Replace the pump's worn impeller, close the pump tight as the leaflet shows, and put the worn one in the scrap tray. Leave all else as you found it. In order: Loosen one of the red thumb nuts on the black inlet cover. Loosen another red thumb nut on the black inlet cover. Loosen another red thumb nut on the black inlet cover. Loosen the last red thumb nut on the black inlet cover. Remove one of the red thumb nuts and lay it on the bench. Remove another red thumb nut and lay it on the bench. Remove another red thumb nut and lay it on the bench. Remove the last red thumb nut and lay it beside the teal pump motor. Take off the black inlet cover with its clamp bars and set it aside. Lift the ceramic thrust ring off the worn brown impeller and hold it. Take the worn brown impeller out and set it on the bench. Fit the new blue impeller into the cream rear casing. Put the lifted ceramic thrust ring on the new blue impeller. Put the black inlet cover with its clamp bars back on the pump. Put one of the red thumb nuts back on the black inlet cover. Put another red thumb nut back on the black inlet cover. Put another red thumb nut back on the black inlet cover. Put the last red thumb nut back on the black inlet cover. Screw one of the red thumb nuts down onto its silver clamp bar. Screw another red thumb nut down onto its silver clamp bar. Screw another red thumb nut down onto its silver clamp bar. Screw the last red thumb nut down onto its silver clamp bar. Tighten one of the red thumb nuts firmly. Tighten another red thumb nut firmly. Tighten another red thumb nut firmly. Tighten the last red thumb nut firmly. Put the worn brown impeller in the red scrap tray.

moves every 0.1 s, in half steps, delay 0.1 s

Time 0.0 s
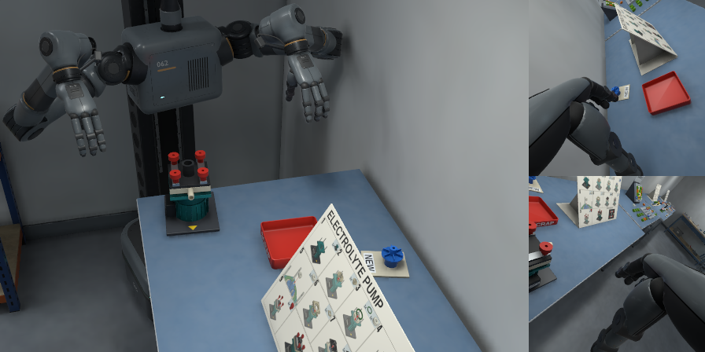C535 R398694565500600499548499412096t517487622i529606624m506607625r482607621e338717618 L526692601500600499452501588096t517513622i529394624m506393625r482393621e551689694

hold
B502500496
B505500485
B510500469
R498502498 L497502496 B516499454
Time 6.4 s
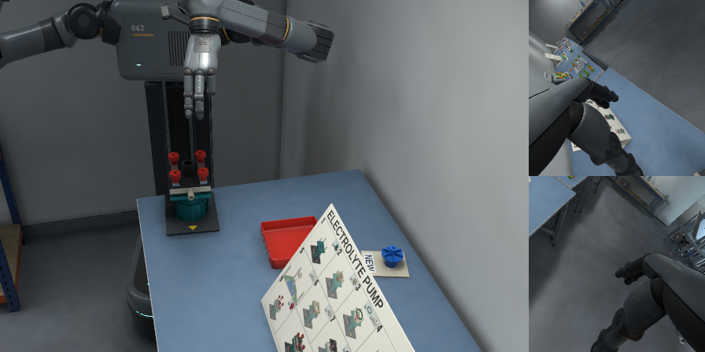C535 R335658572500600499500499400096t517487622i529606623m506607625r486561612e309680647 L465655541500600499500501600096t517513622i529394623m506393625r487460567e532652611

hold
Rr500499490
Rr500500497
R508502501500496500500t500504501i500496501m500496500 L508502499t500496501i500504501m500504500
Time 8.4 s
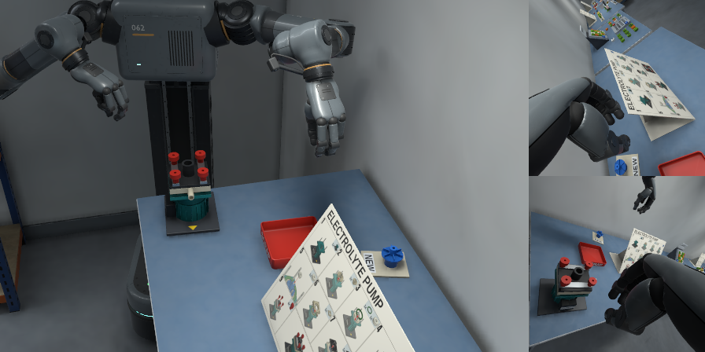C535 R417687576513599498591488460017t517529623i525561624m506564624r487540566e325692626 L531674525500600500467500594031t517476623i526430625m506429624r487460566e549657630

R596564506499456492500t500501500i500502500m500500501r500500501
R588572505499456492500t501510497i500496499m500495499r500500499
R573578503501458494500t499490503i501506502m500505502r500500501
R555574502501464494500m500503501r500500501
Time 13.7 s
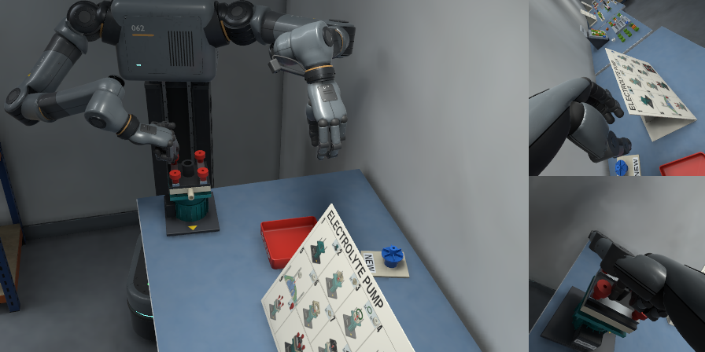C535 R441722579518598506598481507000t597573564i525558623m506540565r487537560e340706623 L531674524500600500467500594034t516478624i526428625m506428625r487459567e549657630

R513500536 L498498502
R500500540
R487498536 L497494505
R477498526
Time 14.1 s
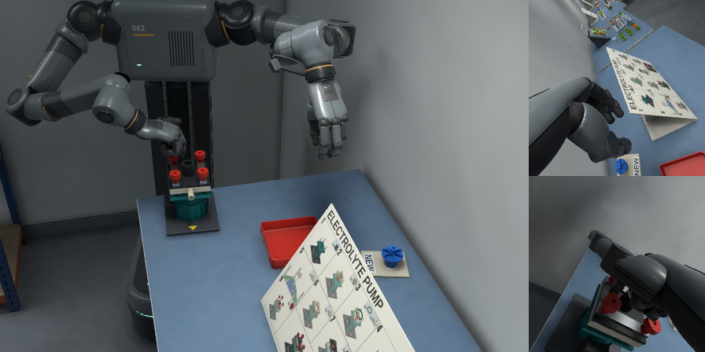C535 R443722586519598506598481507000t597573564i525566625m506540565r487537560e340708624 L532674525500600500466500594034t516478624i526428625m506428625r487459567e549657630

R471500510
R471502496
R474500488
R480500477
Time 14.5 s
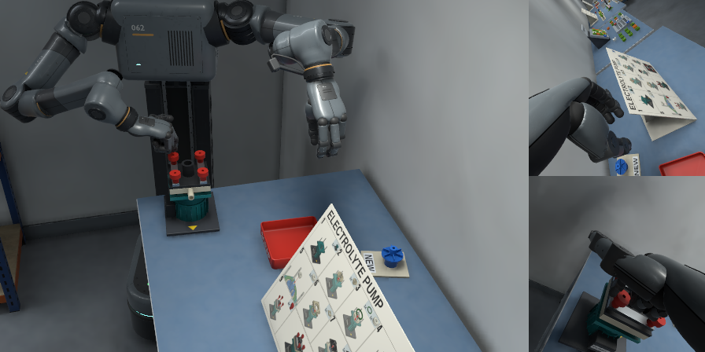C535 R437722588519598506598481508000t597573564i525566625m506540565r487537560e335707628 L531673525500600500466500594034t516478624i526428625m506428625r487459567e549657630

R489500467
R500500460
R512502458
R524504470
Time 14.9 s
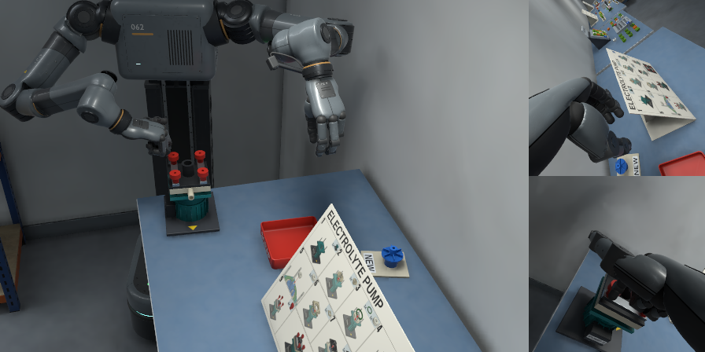C535 R435722581519598506598481508000t597573564i525558623m506540565r487537560e336706626 L530673525501600500466500594034t516478624i526428625m506428625r487459567e549657629

R534502487 L506502501
R535500505
R533500517
R524498529
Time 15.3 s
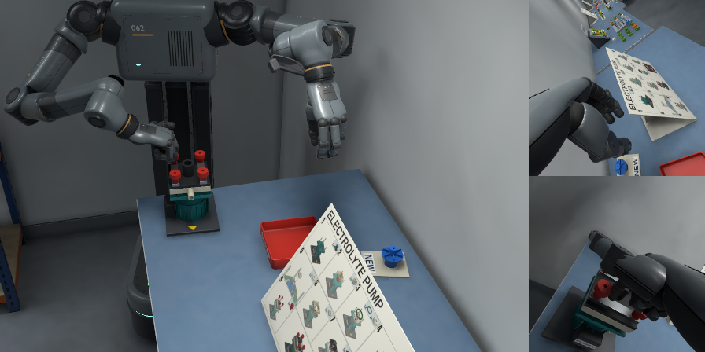C535 R440722579518598506598481507000t597573564i524558623m506540565r487537560e339706623 L531674525500600500466500594034t516478624i526428625m506428625r487459567e549657630

R516500538
R502500544
R487498536 L497494507
R477498524
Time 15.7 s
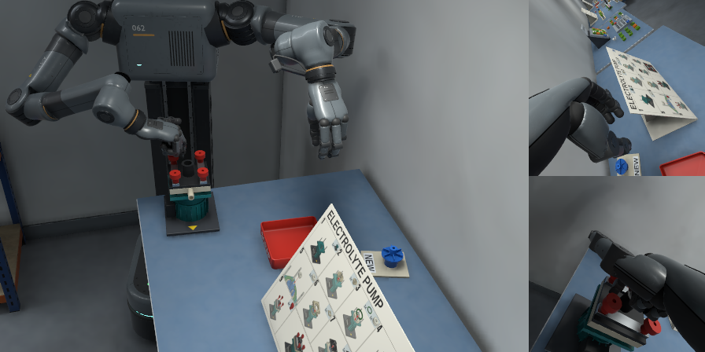C535 R443722586518598506598481507000t597573564i525565625m506540565r487537560e340707624 L532674525500600500466500594034t516478624i526428625m506428625r487459567e549657630

R473500510
R471502496
R474500488
R481500479
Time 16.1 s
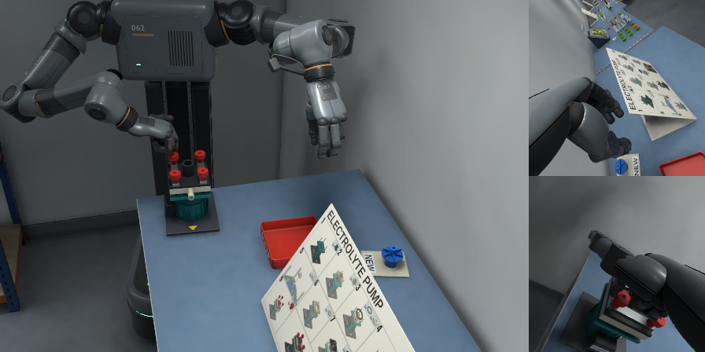C535 R437722588519598506598481508000t597573564i525566625m506540565r487537560e335707628 L531674525500600500466500594034t516478624i526428625m506428625r487459567e549657630

R489500467
R500500458
R511500454
R525504464
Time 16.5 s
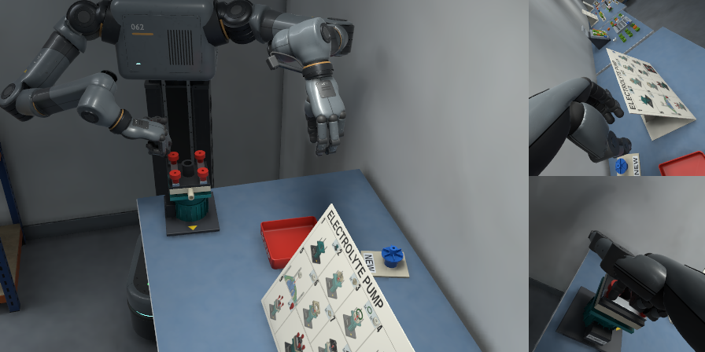C535 R435722583519598506598481508000t597573564i525558623m506540565r487537560e335706627 L530673525501600500466500594034t516478624i526428625m506428625r487459567e549657630

R533504475 L506504499
R525500490 L505498505
R510498499
hold
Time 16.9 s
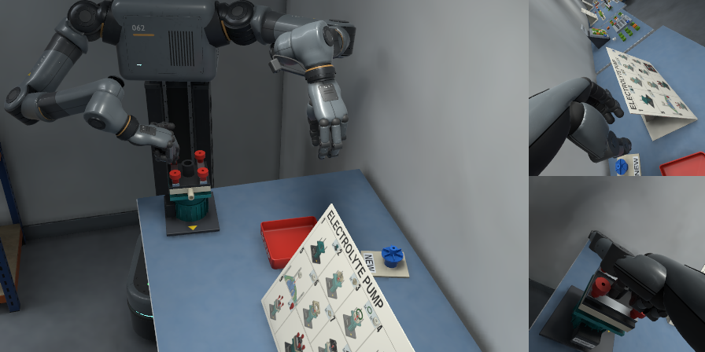C535 R440722578518598507598481508000t597573564i525563624m506540565r487537560e340706622 L532674525500600500466500594034t516478624i526428625m506428625r487459567e549657630

R496500499 L493500497
hold
R502500502
R512500512 L502500502
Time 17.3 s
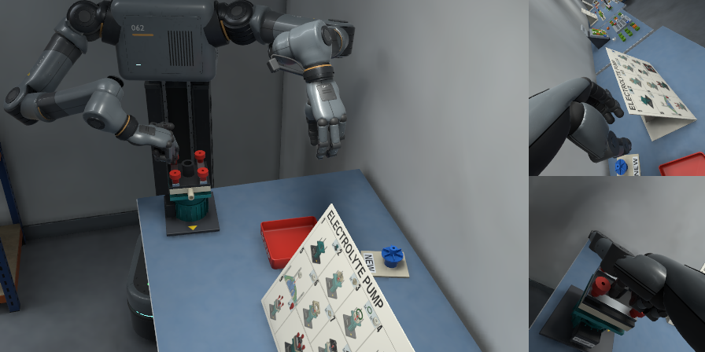C535 R439722578519598506598481507000t597573564i525563624m506540565r487537560e340706622 L531674524500600500466500594034t516478624i526428625m506428625r487459567e549657629

R520498523
R516498528
R509500533
R499500536
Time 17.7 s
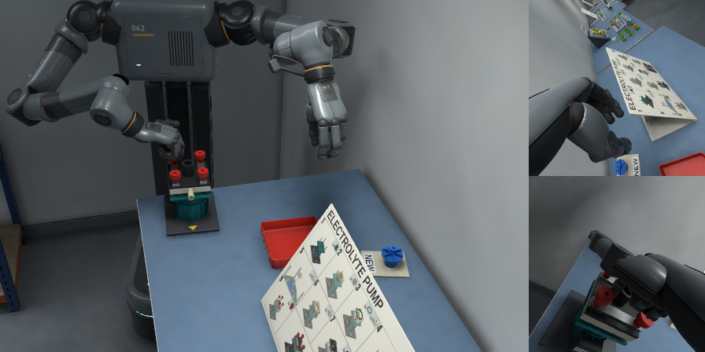C535 R443722582519598506598481507000t597573564i525565625m506540565r487537560e340706622 L531674524500600500466500594034t516478624i526428625m506428625r487459567e549657630

R489500534
R477500524
R469500511
R469500498e484502516
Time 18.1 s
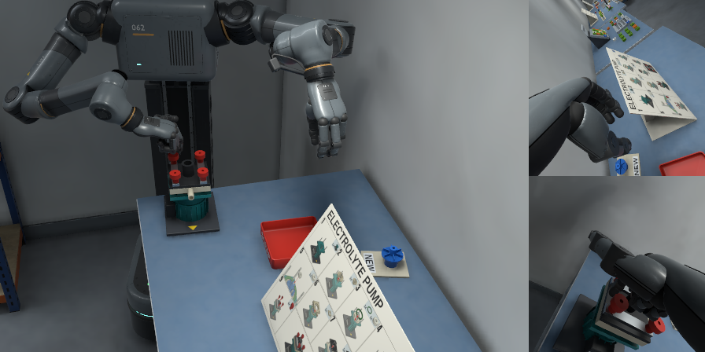C535 R440722588519598506598481507000t597573564i525566625m506540565r487537560e337707626 L531674525500600500466500594034t516478624i526428625m506428625r487459567e549657630

R472500488
R478500475
R487500466
R498500456
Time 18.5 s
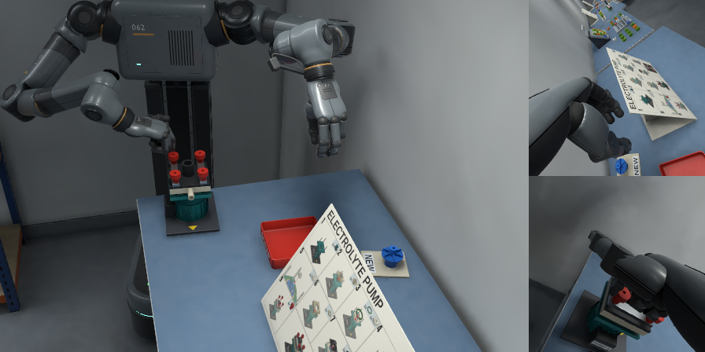C535 R435722587519598507598481509000t597573564i525566625m506540565r487537560e335707628 L531673526500600500466500594034t516478624i526428625m506428625r487459567e549657630

R509502450
R525504462
R536504483 L508506497
R537502505
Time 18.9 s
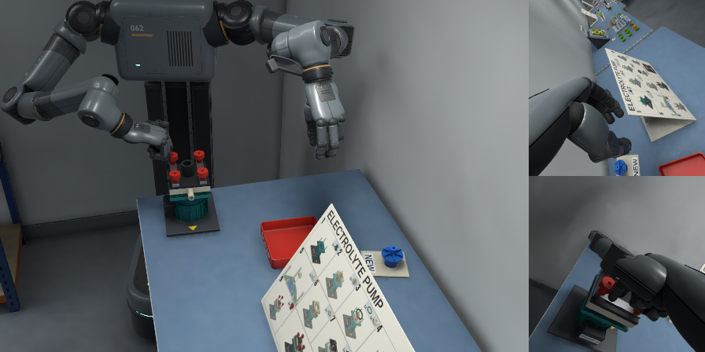C535 R437722579519598507598481507000t597573564i524556622m506540565r487537560e338706624 L530674524501600500466500594034t516478624i526428625m506428625r487459567e549657629

R533500519 L503494508
R522498529
R512500539
R497500537 L496498503
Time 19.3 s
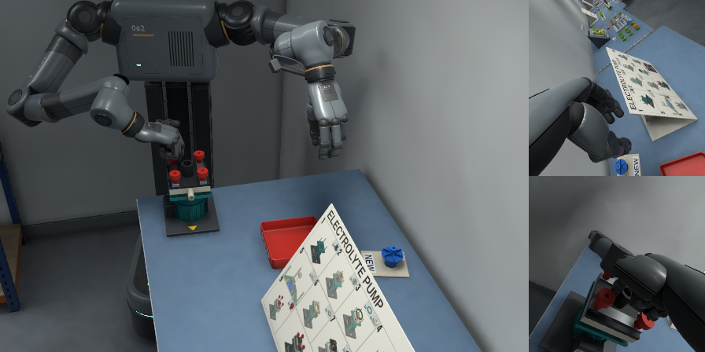C535 R443722583518598506598481507000t597573564i525564625m506540565r487537560e341707623 L532674525500600500466500594034t516478624i526428625m506428625r487459567e549657630

R488498530
R479500519
R473500510
R472500500
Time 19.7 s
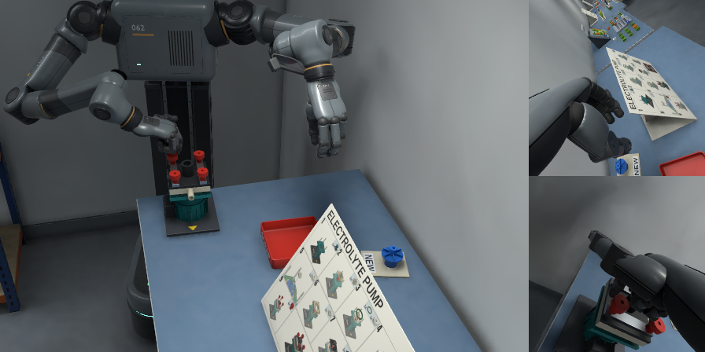C535 R440722588519598506598481507000t597573564i525564625m506540565r487537560e338708626 L531674525500600500466500594034t516478624i526428625m506428625r487459567e549657630

R474500490
R481500479
R487500470
R498500460
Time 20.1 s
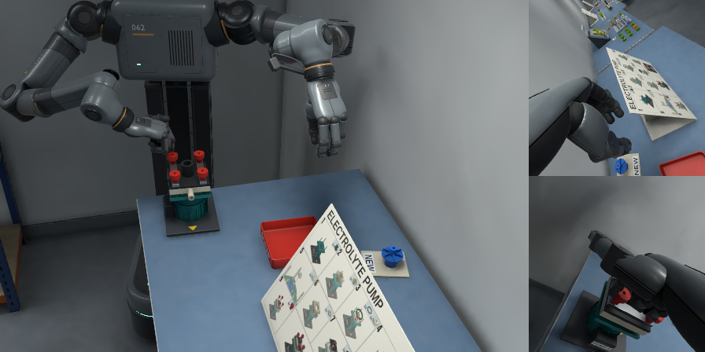C535 R435722587519598507598481509000t597573564i525565625m506540565r487537560e335707628 L531673525500600500466500594034t516478624i526428625m506428625r487459567e549657630

R509500452
R524502458
R537506478
R539504502 L506502501
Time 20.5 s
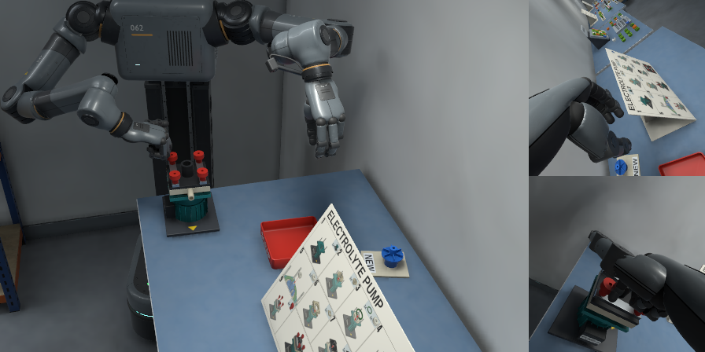C535 R437722579519598506598481507000t597573564i524555622m506540565r487537560e337706624 L530674524501600500466500594034t516478624i526428625m506428625r487459567e549657629

R535500521 L505496507
R531498532
R526500543
R508500541
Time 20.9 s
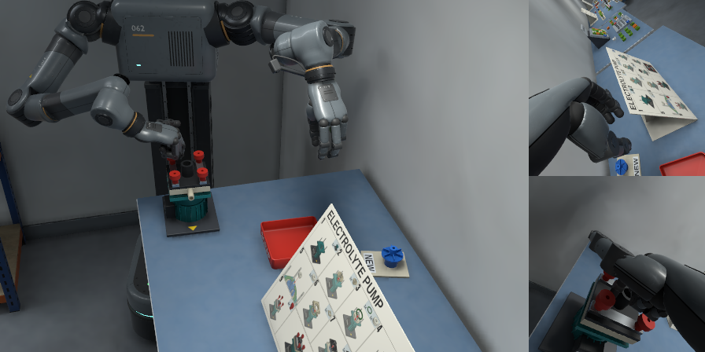C535 R444722582518598507598481507000t597573564i525563624m506540565r487537560e341707622 L532674525500600500466500594034t516478624i526428625m506428625r487459567e549657630

R487498536 L496498501
R472500526
R462500514
R460500500
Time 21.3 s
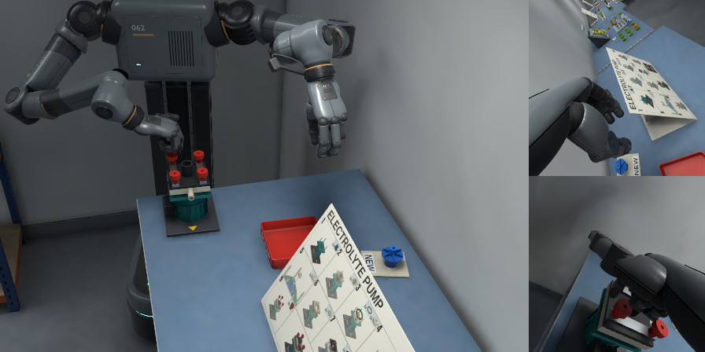C535 R440722589519598506598481507000t597573564i525563624m506540565r487537560e337708626 L531674525500600500466500594034t516478624i526428625m506428625r487459567e549657630

R463500485 L500500500
R474500472
R487500464
R502500459
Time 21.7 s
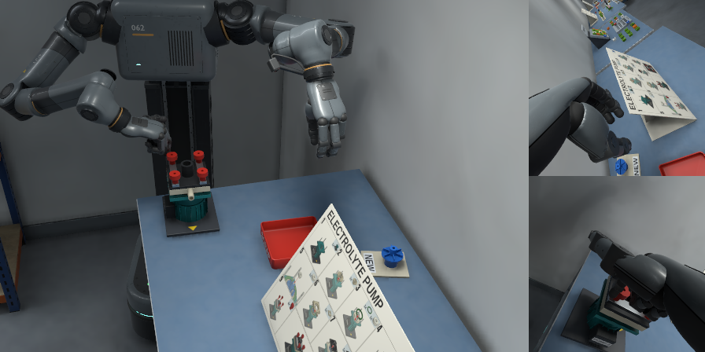C535 R433722584519598507598481508000t597573564i525562624m506540565r487537560e334706628 L531673525500600500466500594034t516478624i526428625m506428625r487459567e549657630

R516502459
R532504471
R540506482 L504502499
R529504494
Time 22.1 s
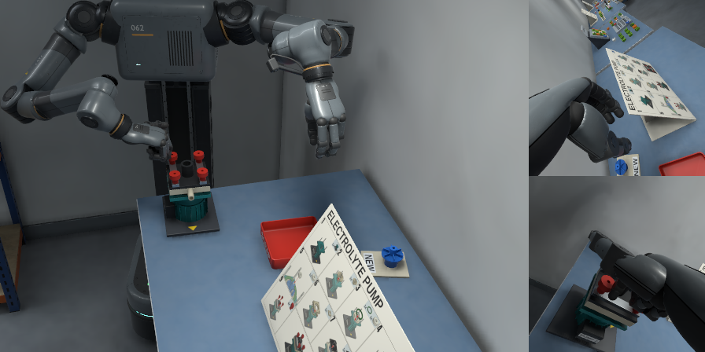C535 R437722578519598507598481507000t597573564i525559623m506540565r487537560e337706624 L531674524500600500466500594034t516478624i526428625m506428625r487459567e549657629

hold
hold
hold
hold
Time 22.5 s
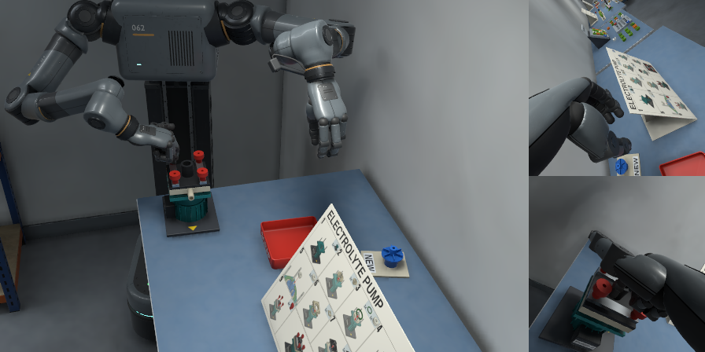C535 R440722578519598506598481508000t597573564i525563624m506540565r487537560e340706622 L531674525500600500466500594034t516478624i526428625m506428625r487459567e549657630

hold
R502478498
R505456495
R530456473
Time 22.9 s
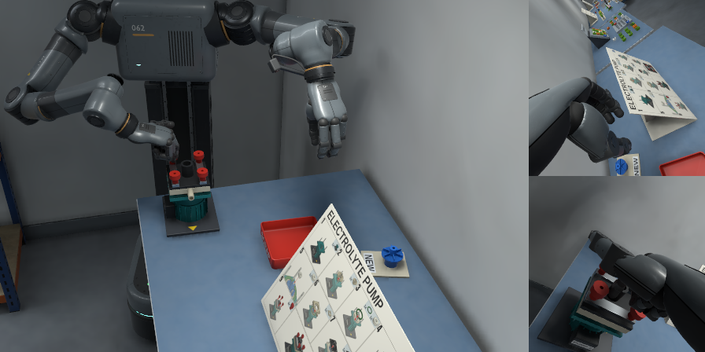C535 R440719577519598506598481507000t597573564i525563624m506540565r487537560e340705621 L531674525500600500466500594034t516478624i526428625m506428625r487459567e549657630

R559470449
R578488436
R579504434
R561522449
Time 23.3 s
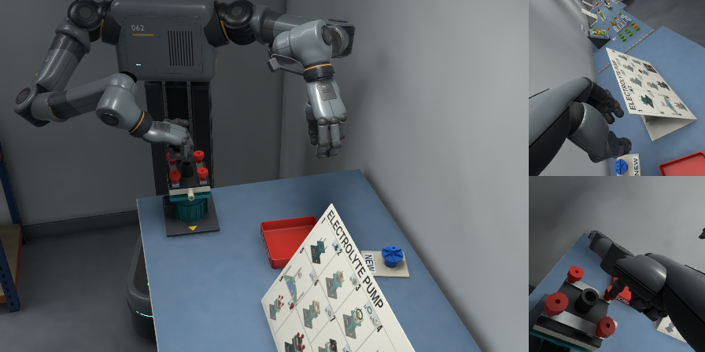C535 R452714566518598507598481508000t597573564i525563624m506540565r487537560e351700611 L531674525500600500466500594034t516478624i526428625m506428625r487459567e549657630

R540534468
R518538485
R503532495
R498520500
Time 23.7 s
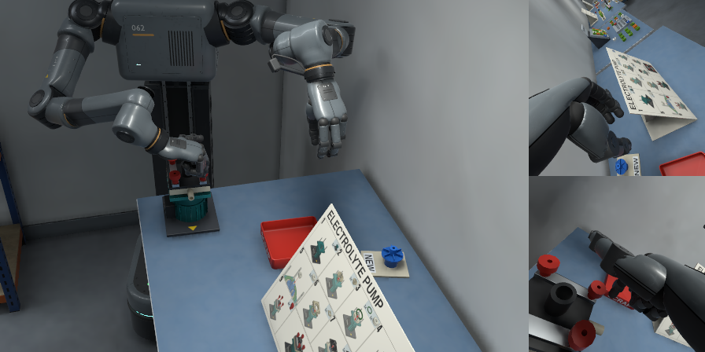C535 R460721560518598507598481507000t597573564i525563624m506540565r487537560e361699607 L531674525500600500466500594034t516478624i526428625m506428625r487459567e549657630

hold
L500500500
hold
R502500502
R512500514
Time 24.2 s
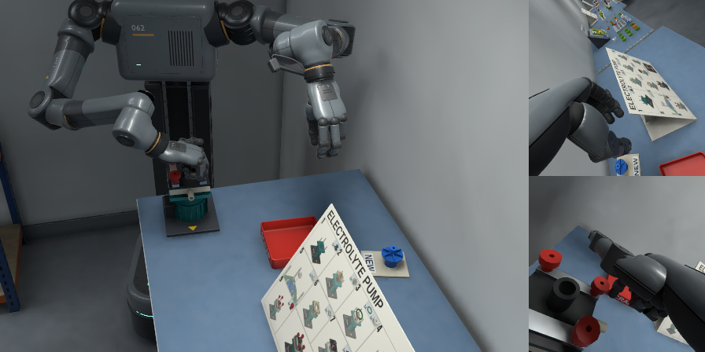C535 R460723560519598506598481507000t597573564i525563624m506540565r487537560e361701607 L531674525500600500466500594034t516478624i526428625m506428625r487459567e549657630

R520500527
R517500532
R511500533
R499500535
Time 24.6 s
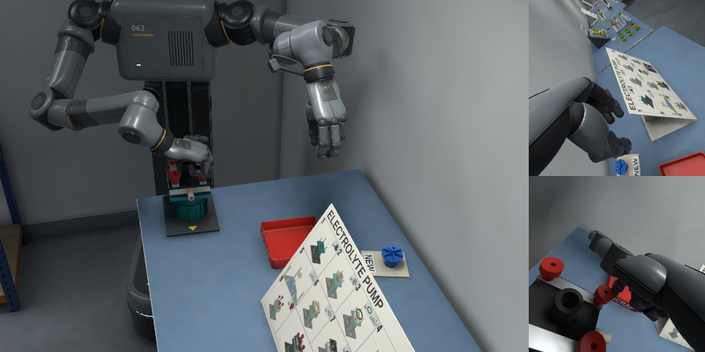C535 R463723563519598506598481507000t597573564i525564625m506540565r487537560e362702608 L531674524500600500466500594034t516478624i526428625m506428625r487459567e549657630

R487500532
R477500522
R471500510
R471500498
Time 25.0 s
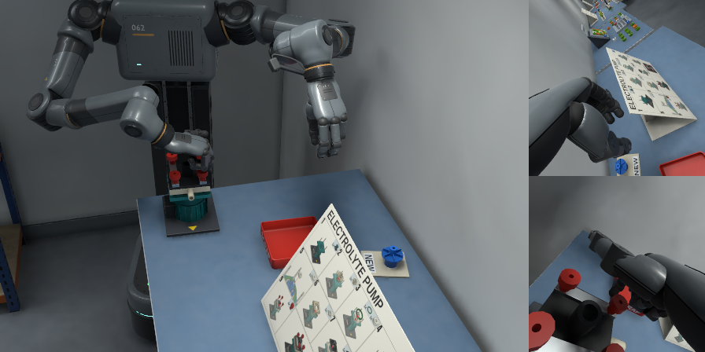C535 R461723570519598506598481507000t597573564i525565625m506540565r487537560e358704611 L531673525500600500466500594034t516478624i526428625m506428625r487459567e549657630

R474500488
R478500477
R485500466
R496500456
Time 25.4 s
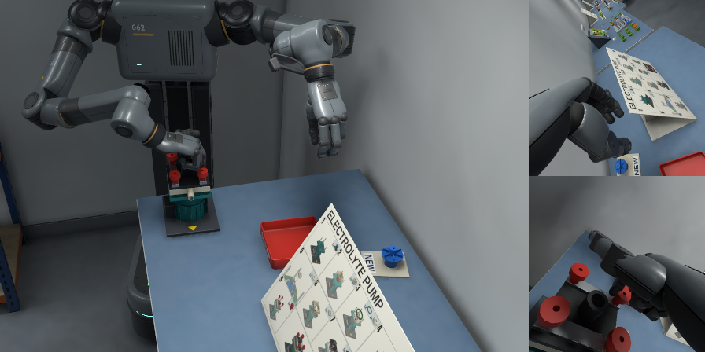C535 R456723570519598507598481509000t597573564i525567625m506540565r487537560e355704611 L531673526500600500466500594034t516478624i526428625m506428625r487459567e549657630

R507500452
R523504464
R534504483
R537502503 L507500505
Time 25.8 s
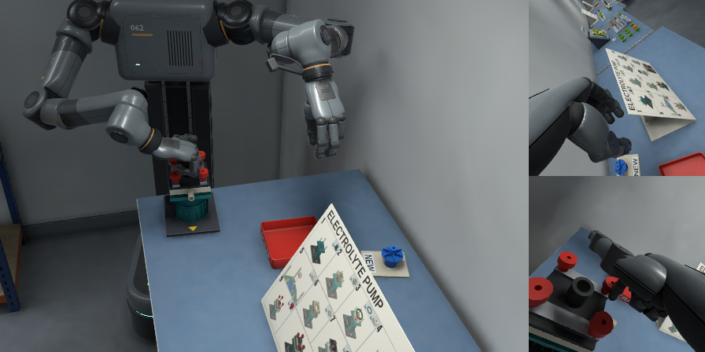C535 R457722562519598507598481508000t597573564i524557623m506540565r487537560e358702609 L530674524501600500466500594034t516478624i526428625m506428625r487459567e549657629

R535500519
R527500530
R516498540
R502498542
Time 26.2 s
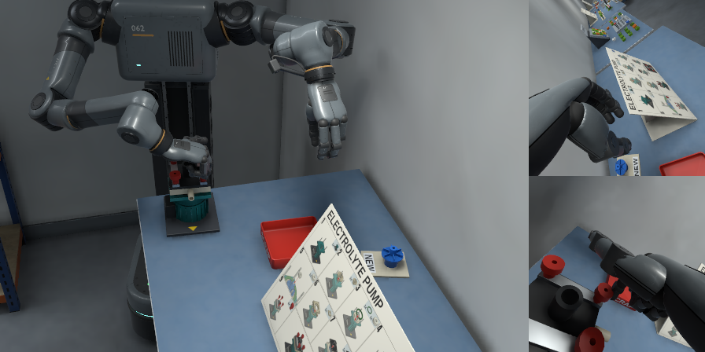C535 R463723562519598506598481507000t597573564i525562624m506540565r487537560e362702608 L532674524500600500466500594034t516478624i526428625m506428625r487459567e549657630

R487498534 L497494505
R475500522 L494496501
R471502510
R473500498
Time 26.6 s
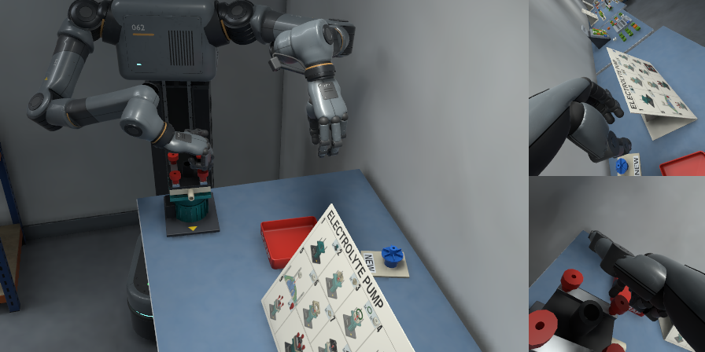C535 R461722570519598506598481507000t597573564i525564625m506540565r487537560e358704611 L531673525500600500466500594034t516478624i526428625m506428625r487459567e549657630

R476498487
R481500479
R487500470
R499500464
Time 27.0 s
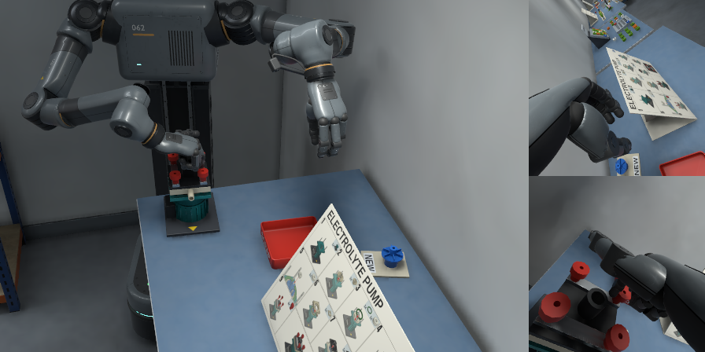C535 R456722569519598507598481508000t597573564i525564625m506540565r487537560e355704612 L531673525500600500466500594034t516478624i526428625m506428625r487459567e549657630

R513502464
R526502472
R534502487
R537502503 L505500503
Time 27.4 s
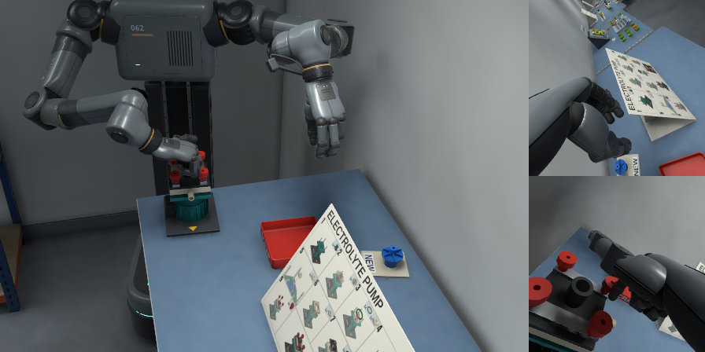C535 R457722562519598507598481507000t597573564i524557623m506540565r487537560e359701609 L531674524500600500466500594034t516478624i526428625m506428625r487459567e549657629

R535500517
R527500530 L503498504
R518500540
R507500549
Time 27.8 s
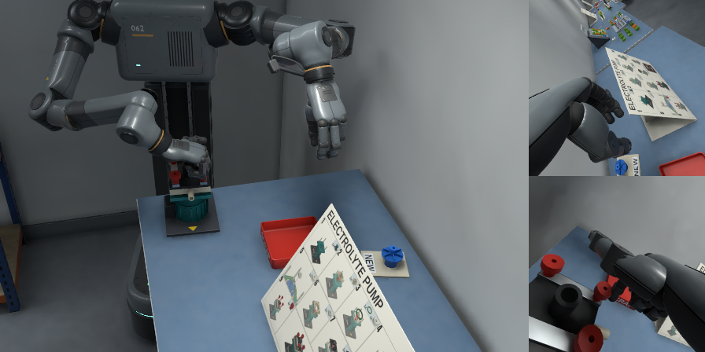C535 R462722562519598506598481506000t597573564i524556622m506540565r487537560e361701608 L531674524500600500466500594034t516478624i526428625m506428625r487459567e549657630

R496498553
R482500545
R470500527 L493494505
R471500510
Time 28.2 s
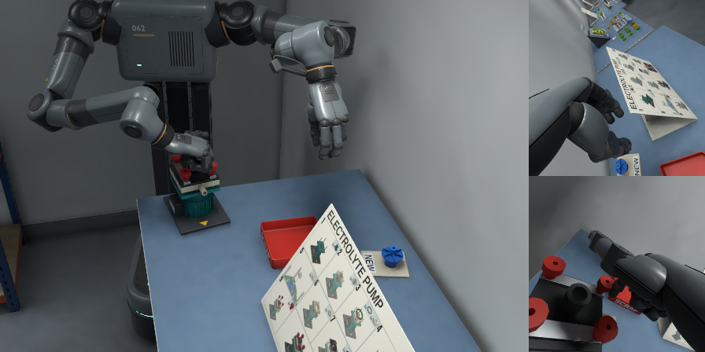C535 R462722568519598506598481506000t597573564i525562624m506540565r487537560e358704610 L532674525500600500466500594034t516478624i526428625m506428625r487459567e549657630

R476502491
R485502478
R492500473
R500498472
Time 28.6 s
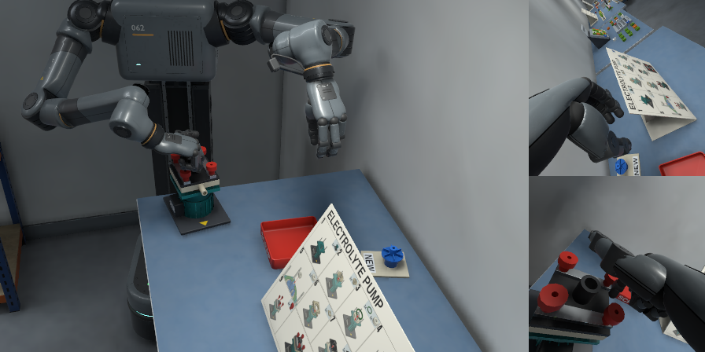C535 R456723568519598506598481507000t597573564i525563624m506540565r487537560e355704612 L531674525500600500466500594034t516478624i526428625m506428625r487459567e549657630

R508498475
R521500475
R527502476
R518500485
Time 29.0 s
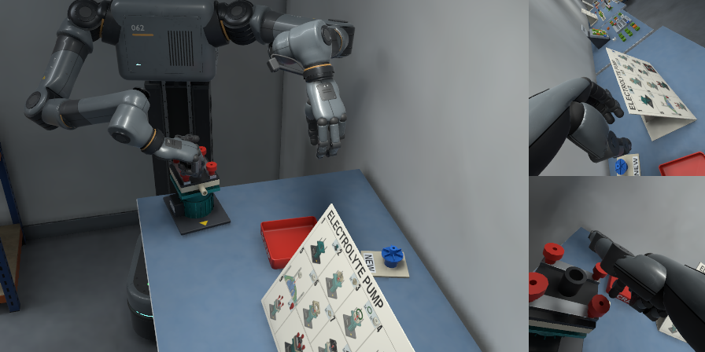C535 R458722562519598507598481507000t597573564i525563624m506540565r487537560e359702609 L531673525500600500466500594034t516478624i526428625m506428625r487459567e549657630

hold
hold
hold
R505500509
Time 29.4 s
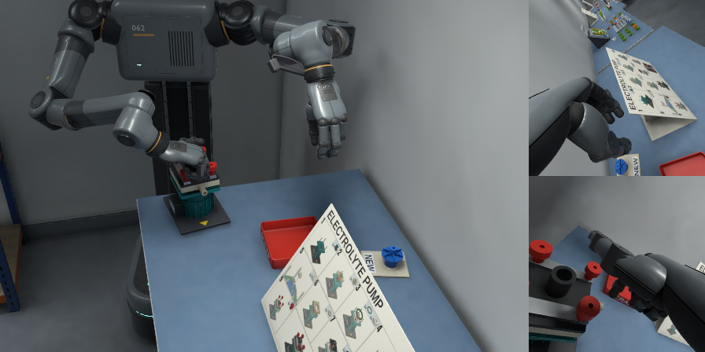C535 R460722560519598507598481507000t597573564i525563624m506540565r487537560e361701608 L531674525500600500466500594034t516478624i526428625m506428625r487459567e549657630

R514500516
R517500518
R515500520
R515500520
